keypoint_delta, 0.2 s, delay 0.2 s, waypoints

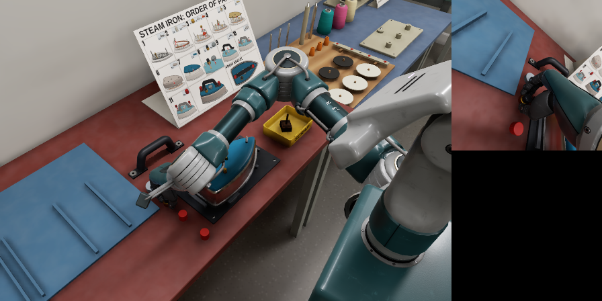R -144 691 488, 0 100 0, -65 0 76, 16, tips 15 29 124, 24 61 125, 7 61 125, -9 40 60, -21 39 54. Base. Camera 707, 0 72 69, 100 0 0

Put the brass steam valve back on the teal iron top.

R500470500491500511509500489t501505499i499497499m500496499r500500499l500500499 B500500500
